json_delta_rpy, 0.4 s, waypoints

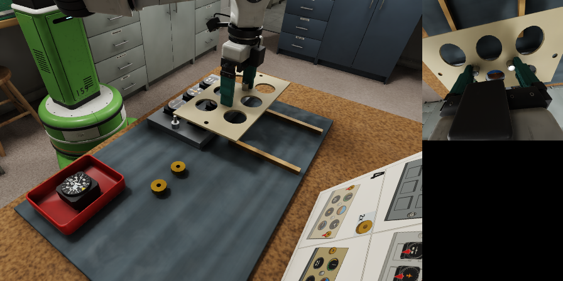R 827 -154 96, 0 0 -100, -7 -100 0, 91. Camera 1037 -670 421, -35 66 -66, 87 50 4

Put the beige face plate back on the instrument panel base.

{"arm": {"position": {"x": -44.4, "y": 3.5, "z": 0.6}, "rotation": {"roll": 0.0, "pitch": 0.2, "yaw": 0.1}, "grip": 0.87}}
